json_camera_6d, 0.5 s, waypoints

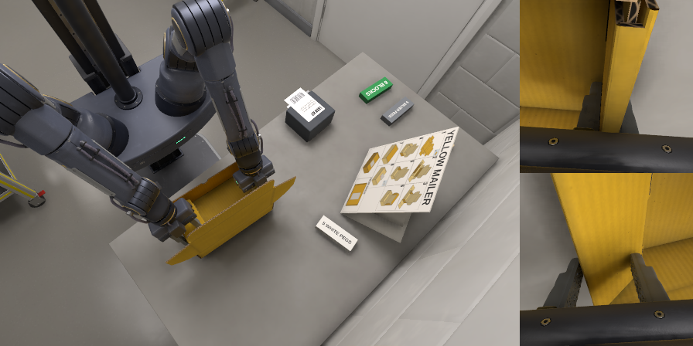R -188 171 901, 37 53 76, 80 -60 3, 50. L 3 63 998, 21 64 74, 82 -53 23, 9. Base. Camera 964, 0 -39 -92
{"right": {"position": [-0.188, 0.171, 0.901], "rotation": [-0.471, -0.599, 0.648, 0.800, -0.600, 0.027], "gripper": 0.050}, "left": {"position": [0.003, 0.063, 0.998], "rotation": [-0.539, -0.558, 0.631, 0.816, -0.531, 0.228], "gripper": 0.009}, "base": [0.000, 0.000, 0.000]}

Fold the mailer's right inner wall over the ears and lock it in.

{"right": {"position": [-0.190, 0.184, 0.927], "rotation": [-0.544, -0.547, 0.636, 0.816, -0.521, 0.250], "gripper": 0.044}, "left": {"position": [0.004, 0.064, 1.003], "rotation": [-0.526, -0.550, 0.648, 0.821, -0.526, 0.221], "gripper": 0.009}, "base": [0.000, 0.000, 0.000]}
